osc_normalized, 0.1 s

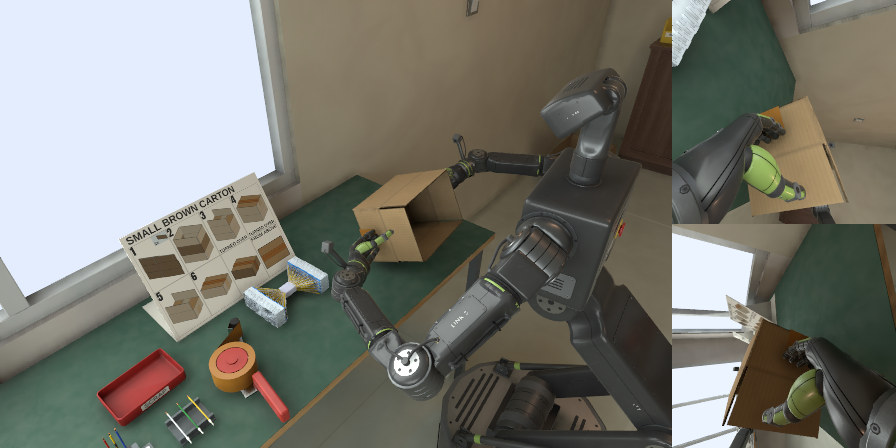R 453 -178 152, -23 94 26, 76 34 -56, 85, tips 15 -2 124, 21 96 125, 5 98 125, -12 96 122, -27 96 106. L 454 132 153, -23 -94 25, -76 34 56, 84, tips 15 2 125, 21 -96 125, 4 -97 125, -13 -96 121, -28 -96 106. Base. Camera -120 1002 942, 52 -62 -58, -79 -61 -6

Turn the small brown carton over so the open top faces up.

[0.022, -0.001, 0.007, -0.002, 0.123, -0.010, -0.88, 0.000, 0.000, 0.000, 0.000, 0.000, 0.000, 0.000, 0.000, 0.000, 0.000, 0.000, 0.000, 0.000, 0.000, 0.000, 0.018, 0.000, 0.011, 0.008, 0.107, 0.000, -0.85, 0.000, 0.000, 0.000, 0.000, 0.000, 0.000, 0.000, 0.000, 0.000, 0.000, 0.000, 0.000, 0.000, 0.000, 0.000, 0.000, 0.000, 0.000]
